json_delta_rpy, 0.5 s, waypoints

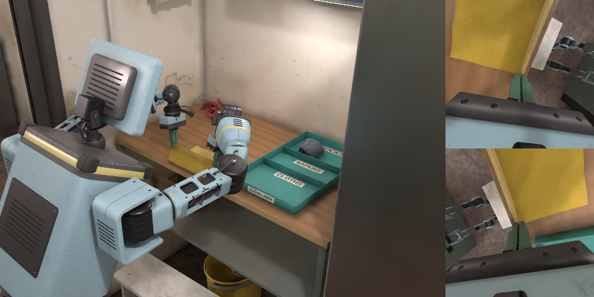R 597 -65 69, -16 17 -97, 98 -13 -18, 2. L 597 168 69, -16 -17 -97, -98 -12 18, 2. Base. Camera -555 -1113 969, 66 58 -47, 66 -75 0

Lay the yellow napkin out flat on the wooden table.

{"right": {"position": {"x": 16.0, "y": -0.4, "z": -8.9}, "rotation": {"roll": 0.1, "pitch": 4.1, "yaw": -7.4}, "grip": 0.03}, "left": {"position": {"x": 15.3, "y": -0.7, "z": -9.1}, "rotation": {"roll": -0.4, "pitch": 4.1, "yaw": 7.4}, "grip": 0.00}, "base": {"forward": 0.0, "left": -0.1, "turn_left": 0.0}}
